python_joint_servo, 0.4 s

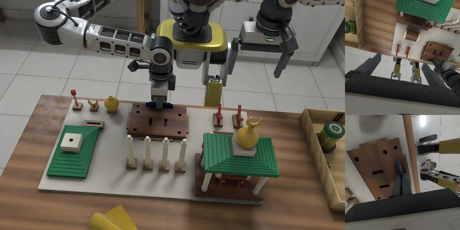R joints 79 38 -97 125 -105 83 -2, 318 -106 48, 0 0 -100, -100 0 0, 3. L joints 115 40 -95 111 -68 94 -109, 381 132 264, 0 0 -100, 0 -100 0, 110. Torso joints 372. Base. Camera 925 -79 701, -65 2 -76, -4 100 6
right.servo_j([1.370, 0.669, -1.698, 2.180, -1.841, 1.455, -0.039])
right.gripper.move(0.003)
left.servo_j([2.001, 0.694, -1.650, 1.932, -1.193, 1.638, -1.902])
left.gripper.move(0.110)
torso.move(0.372)
base.move(0.000, 0.000, 0.000)

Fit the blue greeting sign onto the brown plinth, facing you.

right.servo_j([1.367, 0.669, -1.702, 2.181, -1.851, 1.454, -0.031])
right.gripper.move(0.016)
